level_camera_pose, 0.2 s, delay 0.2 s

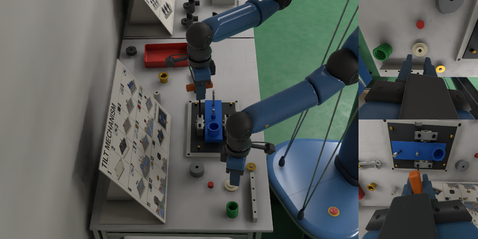R 19 1125 1143, 0 100 0, 19 0 -98, 21. L 118 1230 894, 0 100 0, 22 0 97, 30. Base. Camera 1286, -3 74 68, 100 4 0
R505781536500600500519500402021 L530807473500600500522500597030 B500500500

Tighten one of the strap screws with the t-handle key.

R505783536499600500479500402010
